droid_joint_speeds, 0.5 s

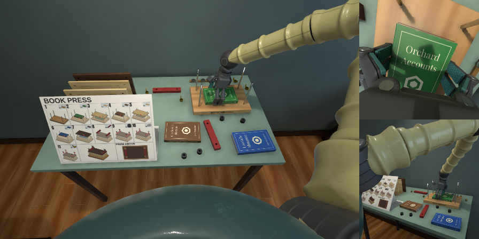R joints 118 46 28 96 -60 -44 -54, 754 -383 43, 3 15 -99, 98 -19 0, 112. Torso joints 679. Head -14 52. Camera 123 -22 721, 60 -15 -79, -25 -97 0

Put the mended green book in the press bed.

[0.09, -0.35, -0.23, 0.02, -0.20, -0.09, 0.38, 0.00, -0.001, 0.00, 0.00]
